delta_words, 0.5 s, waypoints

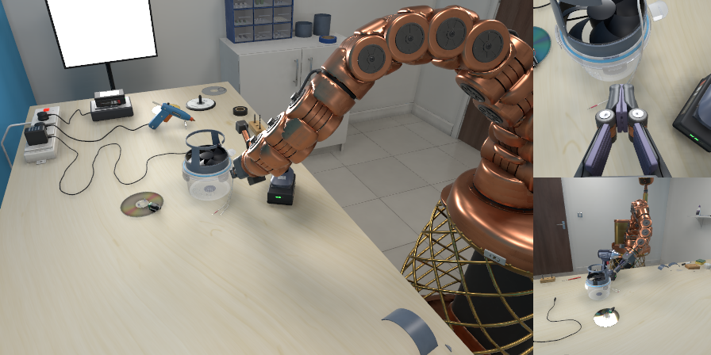R -77 550 854, -40 64 66, 85 0 52, 0. Camera 674, 0 55 83, 100 -1 0

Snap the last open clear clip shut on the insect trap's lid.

R right 2 up 81 away 44 ccw 17 open 1
